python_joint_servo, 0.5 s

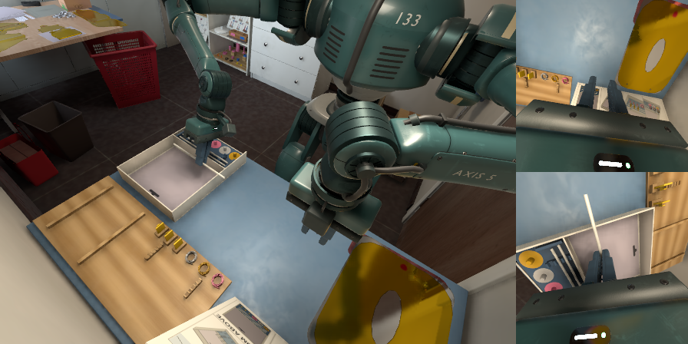R joints 86 62 -111 126 -127 64 -15, 409 -240 873, 33 1 -94, 94 -1 33, 4. L joints 93 30 -90 87 97 -95 58, 488 123 1008, -9 1 -100, -1 100 1, 22. Torso joints 416. Base. Camera 728 145 1371, -57 -36 -74, -60 80 8
right.servo_j([1.496, 1.078, -1.943, 2.193, -2.213, 1.122, -0.258])
right.gripper.move(0.004)
left.servo_j([1.621, 0.516, -1.566, 1.523, 1.685, -1.656, 1.018])
left.gripper.move(0.022)
torso.move(0.416)
base.move(0.000, 0.000, 0.000)

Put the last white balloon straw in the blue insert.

right.servo_j([1.474, 1.426, -2.077, 2.426, -2.375, 1.076, -0.333])
right.gripper.move(0.005)
left.servo_j([1.620, 0.515, -1.567, 1.520, 1.684, -1.656, 1.015])
